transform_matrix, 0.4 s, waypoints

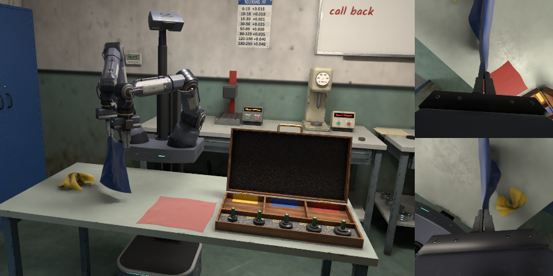R 411 -119 252, -1 0 -100, 70 -72 -1, 2. L 579 34 252, -1 0 -100, -70 72 1, 2. Base. Camera 1871 602 636, -96 -17 -24, -18 98 3
right matrix: 0.716 0.698 -0.010 0.411 0.698 -0.716 0.005 -0.119 -0.004 -0.011 -1.000 0.252; gripper: 0.002
left matrix: -0.716 -0.698 -0.009 0.579 -0.698 0.716 0.004 0.034 0.003 0.009 -1.000 0.252; gripper: 0.002
base: 0.000 0.000 0.000

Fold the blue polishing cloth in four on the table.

right matrix: 0.714 0.700 0.000 0.345 0.700 -0.714 0.000 -0.054 0.000 0.000 -1.000 0.312; gripper: 0.000
left matrix: -0.715 -0.699 0.002 0.510 -0.699 0.715 -0.002 0.107 0.000 -0.003 -1.000 0.310; gripper: 0.000
base: -0.001 0.000 -0.001
